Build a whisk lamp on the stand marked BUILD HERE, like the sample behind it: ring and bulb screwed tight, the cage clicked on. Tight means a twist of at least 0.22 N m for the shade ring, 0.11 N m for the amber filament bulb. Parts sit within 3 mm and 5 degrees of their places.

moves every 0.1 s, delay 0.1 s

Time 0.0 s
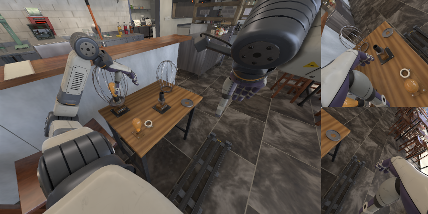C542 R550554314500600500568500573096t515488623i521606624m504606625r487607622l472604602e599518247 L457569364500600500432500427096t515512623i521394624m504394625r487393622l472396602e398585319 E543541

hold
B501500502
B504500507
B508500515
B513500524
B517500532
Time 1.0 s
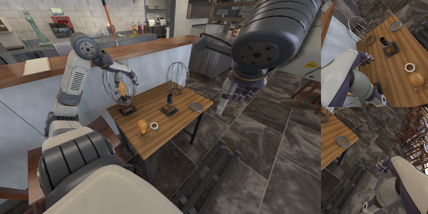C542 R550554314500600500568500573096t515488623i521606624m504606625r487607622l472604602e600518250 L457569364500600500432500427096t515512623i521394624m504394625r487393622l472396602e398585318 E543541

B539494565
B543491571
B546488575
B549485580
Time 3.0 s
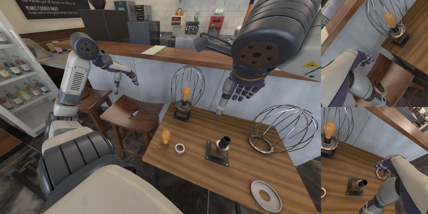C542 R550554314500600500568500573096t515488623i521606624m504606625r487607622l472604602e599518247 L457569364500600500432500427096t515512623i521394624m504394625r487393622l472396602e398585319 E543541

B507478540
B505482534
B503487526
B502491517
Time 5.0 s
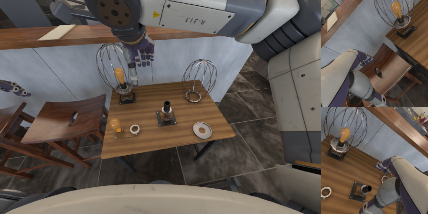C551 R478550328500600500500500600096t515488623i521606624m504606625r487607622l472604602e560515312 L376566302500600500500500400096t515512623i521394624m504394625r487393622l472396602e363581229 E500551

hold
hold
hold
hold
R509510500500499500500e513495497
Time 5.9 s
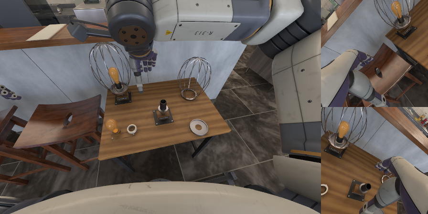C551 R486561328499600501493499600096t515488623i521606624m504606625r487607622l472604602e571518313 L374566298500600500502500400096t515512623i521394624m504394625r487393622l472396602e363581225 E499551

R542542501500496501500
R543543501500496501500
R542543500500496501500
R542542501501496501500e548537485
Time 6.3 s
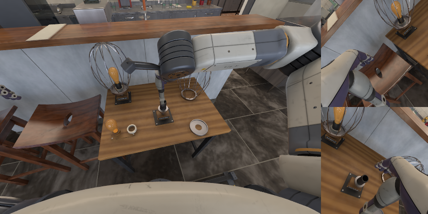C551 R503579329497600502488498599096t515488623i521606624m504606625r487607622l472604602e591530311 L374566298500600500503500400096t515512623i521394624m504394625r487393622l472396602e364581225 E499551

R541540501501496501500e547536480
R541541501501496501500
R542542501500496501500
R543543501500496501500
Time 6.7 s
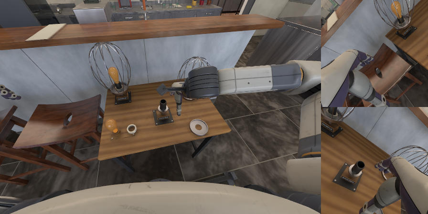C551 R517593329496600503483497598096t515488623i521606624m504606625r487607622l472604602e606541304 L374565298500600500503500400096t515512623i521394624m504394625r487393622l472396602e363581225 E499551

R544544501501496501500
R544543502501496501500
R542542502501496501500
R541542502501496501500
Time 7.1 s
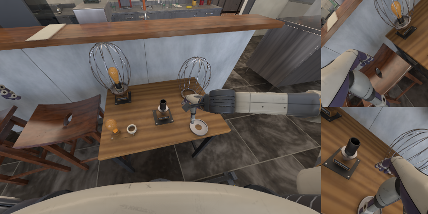C551 R537613330494600503476496597096t515488623i521606624m504606625r487607622l472604602e626554283 L374565298500600500503500400096t515512623i521394624m504394625r487393622l472396602e363581225 E499551

R540544501501496501500
R536542500500497501500
R531540499500497501500
R520535500
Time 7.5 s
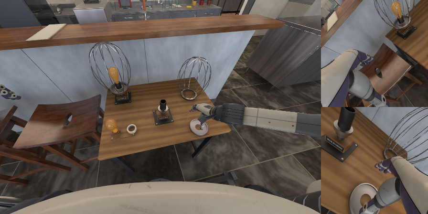C551 R550628330493600503472495596096t515488623i521606624m504606625r487607622l472604602e632557271 L374565298500600500503500400096t515512623i521394624m504394625r487393622l472396602e363581225 E499551

R510529500
R503517500
hold
hold
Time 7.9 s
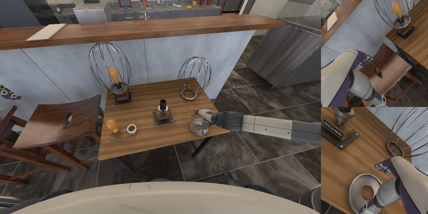C551 R554638330493600503470495595096t515488623i521606624m504606625r487607622l472604602e634560267 L374565298500600500503500400096t515512623i521394624m504394625r487393622l472396602e363581225 E499551

hold
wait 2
Rt500497499i500504498m500502499
Rt499489495i500513494m500508496r500505498l500502499
Rt499482489i500518489m500513492r500509495l499507495
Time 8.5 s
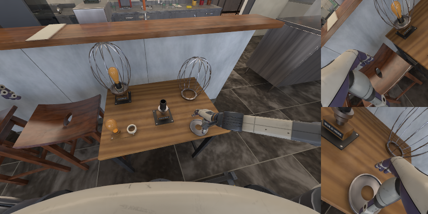C551 R554638330493600503471495595096t515488623i521606624m504607625r487607622l472604602e634560267 L374565298500600500503500400096t515512623i521394624m504394625r487393622l472396602e363581225 E499551

Rt502480486i500521484m500519486r500518488l498515488
Rt502485488i500514487m500514489r500519486l498517485
Rm500512491l499512488
Rt498497497i500504496r500508493
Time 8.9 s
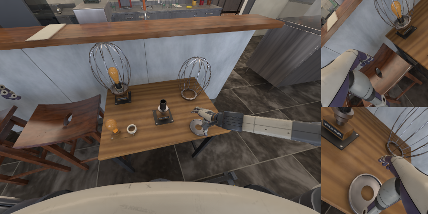C551 R554638330493600503471495595096t516465609i521627609m504626612r487626609l470620590e634560267 L374565298500600500503500400096t515512623i521394624m504394625r487393622l472396602e363581225 E499551

Rr500503497l499504495
R500502500t499504503i500495505m500493506r500492506l501494505e500497502
R502511499t500512509i500487510m500487510r500487510
R503520497t501512509i500486510m500487510r500488510l501495505
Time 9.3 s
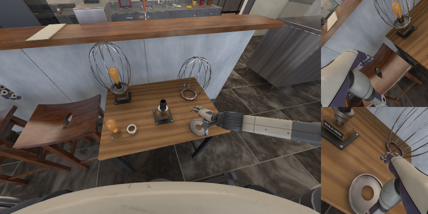C551 R554638330492600503471495595096t515465608i521627610m504627612r487627608l471618591e633560268 L374566298500600500503500400096t515512623i521394624m504394625r487393622l472396602e363581225 E499551

R503525497t500510507i500493505m500494504r500495504l500497502
R502521499t500505504i500497502m500498501r500496503
R501512499t500498499i500499500m500499500
R500504499t500494496i500498502m500498502r500498501
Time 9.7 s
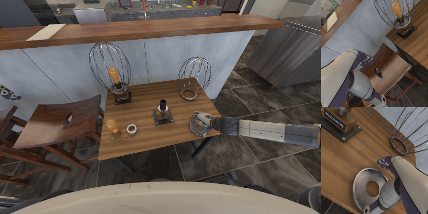C551 R555647329492600503471495595096t515478618i521617617m504618619r487617616l472610598e633564269 L374566298500600500503500400096t515512623i521394624m504394625r487393622l472396602e363581225 E499551

R500500500t500499499
Rt500504502i500499501
Rt500504502m500499500
Rt500504502i500498501m500498500
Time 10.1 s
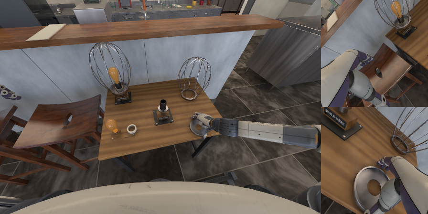C551 R556647329493600503471495595096t515477617i521615619m504616620r487616616l473610598e633564269 L374566298500600500503500400096t515512623i521394624m504394625r487393622l472396602e363581225 E499551

Rt500501500i501500500m500496503r500497503
Ri501500500m500491502r499491503
Rt500499500i500501500m500491502
Rm500491502r499491503
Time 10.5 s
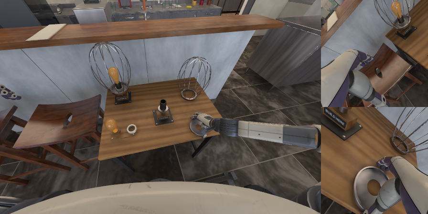C551 R556647329493600503471495595096t515479618i522614619m504612622r487613618l473610598e633564269 L374566298500600500503500400096t515512623i521394624m504394625r487393622l472396602e363581225 E499551

Rm500492501r500491502
Rm500491501r500491502
Rr500491502
Rr500491501
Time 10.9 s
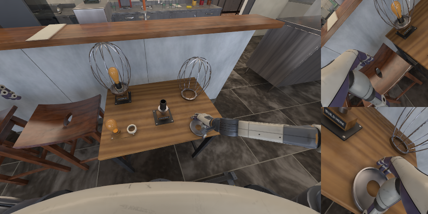C551 R556647329493600504471494595096t515478618i521615619m504602623r487601621l472610598e633564269 L374566298500600500503500400096t515512623i521394624m504394625r487393622l472396602e363581225 E499551

Rr501491501
Rt500501500r501491501
Rr501491501
Rm500498501r501491500
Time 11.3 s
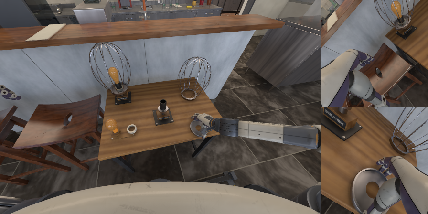C551 R556647329493600504471494595096t516477617i521615619m504600623r487594622l472610598e633564269 L374566298500600500503500400096t515512623i521394624m504394625r487393622l472396602e363581225 E499551

Rt498501500r501491500
Rt497501500
R500495500t496501500m500499500
R500483500
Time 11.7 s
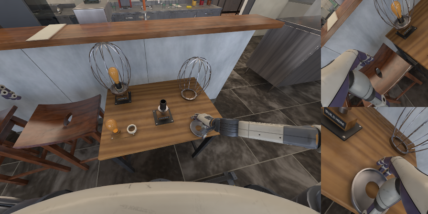C551 R556647329492600504471494595096t517477617i521615619m504600624r487594622l472610598e633564269 L374566298500600500503500400096t515512623i521394624m504394625r487393622l472396602e363581225 E499551

R497469502l500501499
R492457503m500497500
R482454508m500496500
R472456513m500495500e490488525
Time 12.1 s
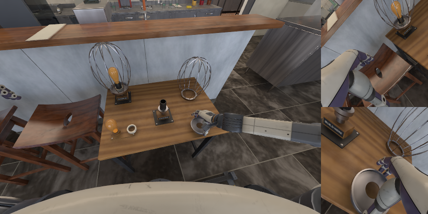C551 R554636330492600503471495595096t516477617i521615619m504599624r487594622l473609599e634560267 L374566298500600500503500400096t515512623i521394624m504394625r487393622l472396602e363581225 E499551

R465459517m500495500e485488535
R463459518e481488538
R461461518e477488540
R459464517e474486541
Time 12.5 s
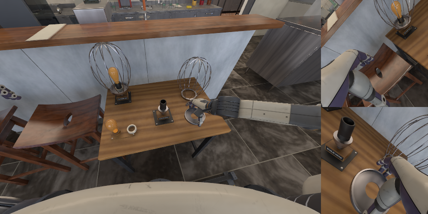C551 R542619335492600503471495595096t516477617i521615619m504598624r487593622l473608600e629555279 L374566298500600499503499400096t515512623i521394624m504394625r487393622l472396602e363581225 E499551

R456468518e468487543
R453471519e463487542
R451476521e458488541
R447479523e453489540
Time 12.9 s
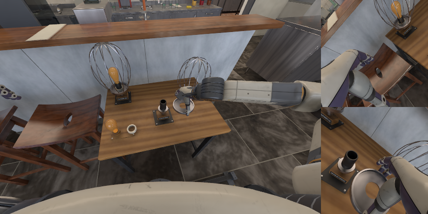C551 R524606343493600503471495596096t516477617i521615619m504598624r487593622l473608600e616550296 L374566298500600499503499400096t515512623i521394624m504394625r487393622l472396602e363581225 E499551

R449489521e453493535
R455500518
R468510512
R483517507501500501500
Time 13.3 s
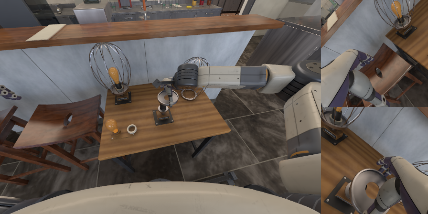C551 R504602351493600503471495595096t516477617i521615619m504598624r487593622l473608599e597547310 L374566298500600499503499400096t515512623i521394624m504394625r487393622l472396602e364581225 E499551

R495516502
R500509500
hold
hold
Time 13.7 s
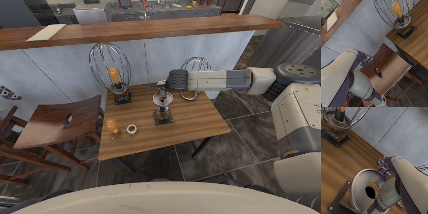C551 R499607353492600504471494595096t516477617i521615619m504598624r487593622l473608599e593551313 L374566298500600499503499400096t515512623i521394624m504394625r487393622l472396602e363581225 E499551

hold
R502501499500500501500
R503501498
R503502497500500502500
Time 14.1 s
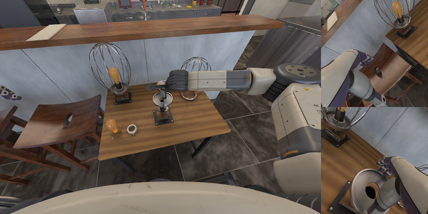C551 R499607353492600504471494595096t516477617i521615619m504598624r487593622l473609599e593551312 L374566298500600500503500400096t515512623i521394624m504394625r487393622l472396602e364581225 E499551

R501502496501500502500
R501503497
R500503499500500501500
R500504500
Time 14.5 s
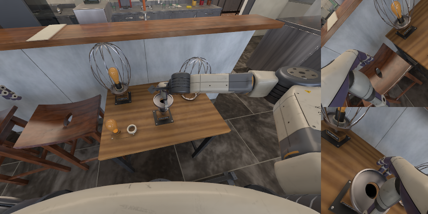C551 R500608351489599505471492595096t516477617i521615619m504598624r487593622l473609599e595552312 L374566298500600500503500400096t515512623i521394624m504394625r487393622l472396602e364582225 E499551

R500505500
R501505499
R501505499
R500504500
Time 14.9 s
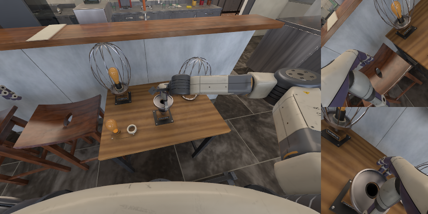C551 R500610351489599504471493595096t516477617i521615619m504598624r487593622l473609599e595554311 L374566298500600500503500400096t515512623i521394624m504394625r487393622l472396602e364582225 E499551

R500504500
hold
hold
hold
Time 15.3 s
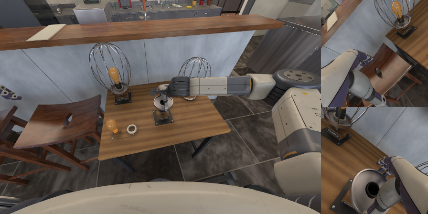C551 R500612351489599504471493595096t516477617i521615619m504598624r487593622l473609599e595554311 L374566298500600500503500400096t515512623i521394624m504394625r487393622l472396602e364581225 E499551

R500508500
R500517499
R501523499
R501523500
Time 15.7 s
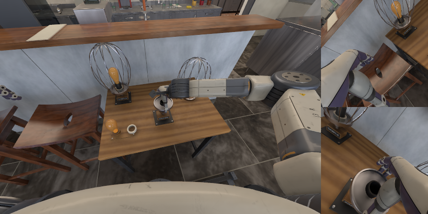C551 R500616351489599504471493595096t516477617i521615619m504598624r487593622l472609599e595558311 L374566298500600500503500400096t515512623i521394624m504394625r487393622l472396602e364581225 E499551

R501521500
R501518499
R501511499
hold
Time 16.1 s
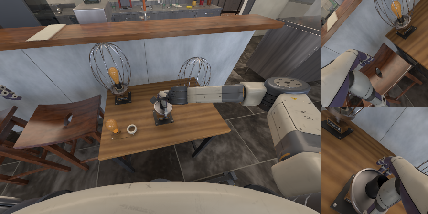C551 R501624351489599504471493595096t516477617i521615619m504598624r487593622l472610599e595562311 L374566298500600500503500400096t515512623i521394624m504394625r487393622l472396602e364581225 E499551

hold
hold
Rt498501500m500498500r500496500l500501500
R500500499500501500500t500499500m500499500r500499500
R500500499500502500500t500498498i500502498m500502500r500502500l500502499
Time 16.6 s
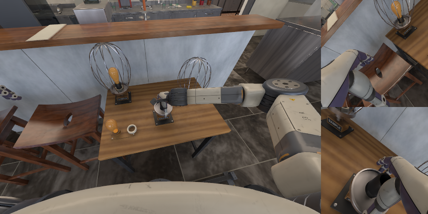C551 R501625351489599504471493595096t517477617i521615619m504598624r487594622l472610598e595562311 L374566298500600500503500400096t515512623i521394624m504394625r487393622l472396602e364581225 E499551

R500498500500502500500t499496497i500505497m500504500r500504500l500504497
R500488500500500500500t500492494i500507495m500514498r500515498l500508493
R499476500500498500500t499495497i500503498m500520493r500523492l500505495
R495465497500498499500t499501500i500500499r500518493l500504497
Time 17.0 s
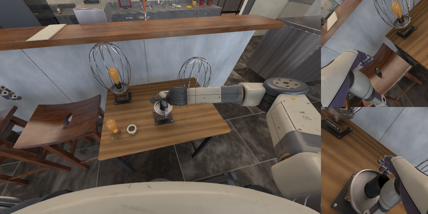C551 R500622351489599504472493596096t517470613i521620616m504608623r487604621l472615594e594561311 L374566298500600500503500400096t515512623i521394624m504394625r487393622l472396602e364581225 E499551

R487462492t498505503m500508495r500511494
R472476486499499498500t499505503m500502499
R460496480499500497500i500499500l500499501
R455513477499500496500r500501499e453504518
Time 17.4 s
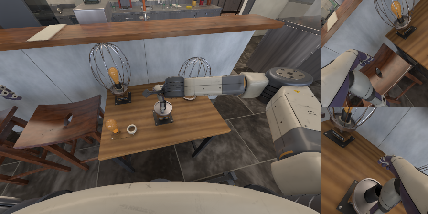C551 R493610347491600503470494595096t515474615i521619616m504620617r487619614l472617592e590554314 L374566298500600500503500400096t515512623i521394624m504394625r487393622l472396602e363582225 E499551

R455519475499500497500e450508515
R456521475498500497500
R457520476499500497500
R457521476499500497500
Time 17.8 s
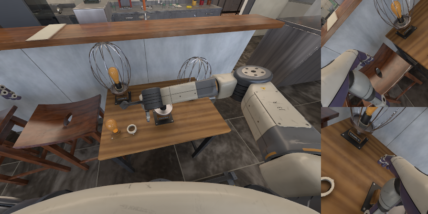C551 R475617337495600501471497596096t515475616i521618616m504620617r487620613l472616593e571557320 L374566298500600499502499400096t515512623i521394624m504394625r487393622l472396602e363581225 E499551

R458522476499500497500
R461525478499500497500
R466527481499500498500e460524494
R479526487e478532492
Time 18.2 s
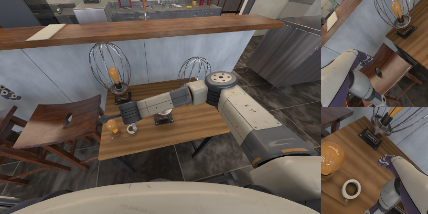C551 R457628327500600500470500596096t515475616i521618616m504620617r487620613l472616593e546565320 L374566298500600499503499400096t515512623i521394624m504394625r487393622l472396602e364581225 E499551

R490523493500500499500e491534491
R498514498e498522494
R500506499500500500500
hold
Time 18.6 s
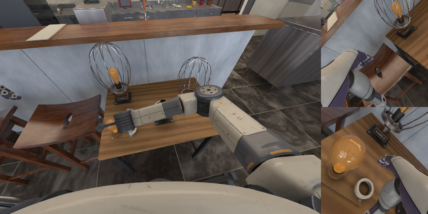C551 R455635325501600500471500596096t515475616i521618616m504620617r487620613l472616593e543574317 L374566298500600500503500400096t515512623i521394624m504394625r487393622l472396602e363581225 E499551

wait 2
Ri500500501
Rt500503502i500497503m500498501r500499501
Rt502507504i500492506m500494504r500496503l500498502
Rt501511507i500487508m500489507r500492506l500495504
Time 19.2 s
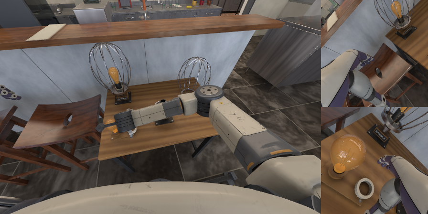C551 R455635325501600500470501596096t515475616i521618617m504619617r487620613l472616593e543575317 L374566298500600500503500400096t515512623i521394624m504394625r487393622l472396602e363581225 E499551

Rt500510506m500489507r500492506l499494505
Ri500494503r500491505l500492506
Rl500494505
Rl501494504
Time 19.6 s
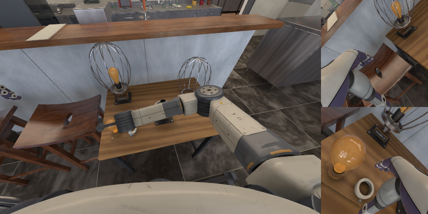C551 R455635325501600500470501596096t515486622i521606624m504608625r487611620l471610598e544575317 L374566298500600500503500400096t515512623i521394624m504394625r487393622l472396602e363581225 E499551

hold
R500506500t500509502i500488502m500488500r500487500l501490505e500507498
R500516498t500510502l500495503e501520494
R500523497i500493501r500494500l499495502e502529490
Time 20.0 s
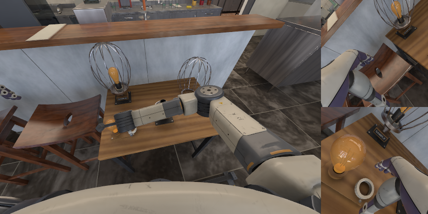C551 R455636325501600500471501596093t515492624i521599626m504601626r487601622l473598606e544578316 L374566298500600500502500400096t515512623i521394624m504394625r487393622l472396602e363581225 E499551

R500523497t499505500i500498499r500498500l499500500e503531488
R500518498t500501500i500501500e502524490
Rt500509501i500496500m500498500r500498500
Rt500503500i500499500m500499500
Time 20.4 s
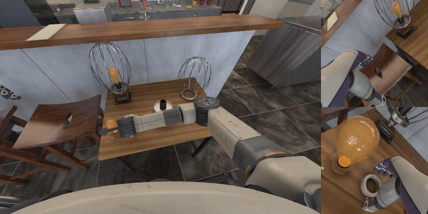C551 R455644324501600499471501596081t515498625i521595626m504595625r487596621l473593608e544586313 L374566298500600500503500400096t515512623i521394624m504394625r487393622l472396602e363581225 E499551

Rt500511501i500494501m500497500
R500500500t500499500i500501500m500499500
Rt500501499i500496499m500494500r500494500l500494502
Rt500505499i500493499m500488500r500487500l500487502
